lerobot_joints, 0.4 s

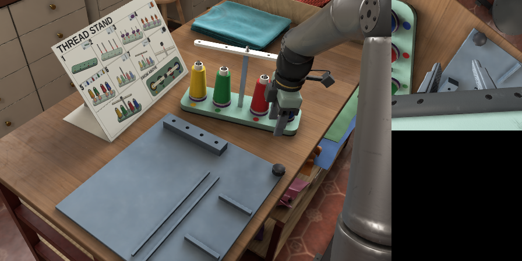R joints 55 22 5 110 3 48 -91, 348 -358 135, 5 4 -100, -62 78 0, 53. Torso joints 480. Base. Camera 103 335 762, 42 -60 -68, -81 -59 1
{"j1.pos": 55.0, "j2.pos": 22.0, "j3.pos": 4.7, "j4.pos": 109.7, "j5.pos": 2.6, "j6.pos": 48.4, "j7.pos": -91.0, "grip.pos": 48, "t1.pos": 479.7, "forward.pos": 0.0, "left.pos": 0.0, "turn_left.pos": 0.0}

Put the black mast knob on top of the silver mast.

{"j1.pos": 54.6, "j2.pos": 21.1, "j3.pos": 4.0, "j4.pos": 122.4, "j5.pos": -1.6, "j6.pos": 36.8, "j7.pos": -93.9, "grip.pos": 48, "t1.pos": 479.7, "forward.pos": 0.0, "left.pos": -0.2, "turn_left.pos": 0.0}
